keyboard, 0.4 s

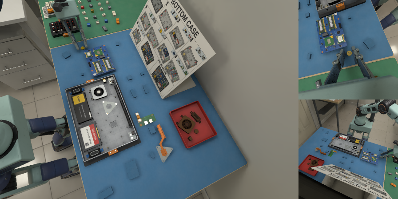R -291 609 533, 21 85 -49, -93 1 -38, 27. Camera 632, 8 92 37, 100 -8 0

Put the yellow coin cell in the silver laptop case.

> f5
